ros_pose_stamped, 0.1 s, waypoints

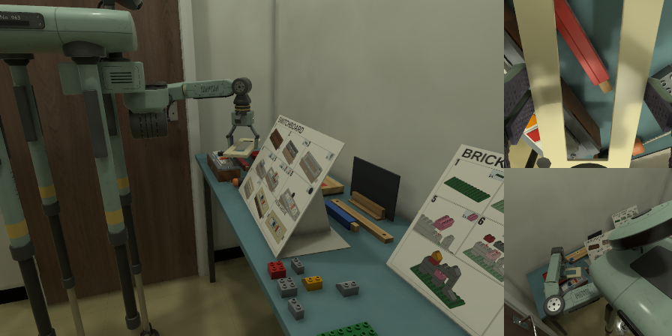R 590 195 860, 1 1 -100, 86 -51 0, 97. Base. Camera 244 -1013 1184, 29 90 -32, 95 -31 -1
pose: {position: {x: 0.5903, y: 0.1946, z: 0.8604}, orientation: {x: -0.870, y: -0.493, z: -0.006, w: 0.001}}
gripper: {position: 0.0974}
base: {forward: 0.0000, left: 0.0000, turn_left: 0.000}

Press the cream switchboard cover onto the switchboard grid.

pose: {position: {x: 0.5540, y: 0.1917, z: 0.8599}, orientation: {x: -0.815, y: -0.580, z: -0.001, w: -0.001}}
gripper: {position: 0.0802}
base: {forward: 0.0001, left: 0.0003, turn_left: 0.000}
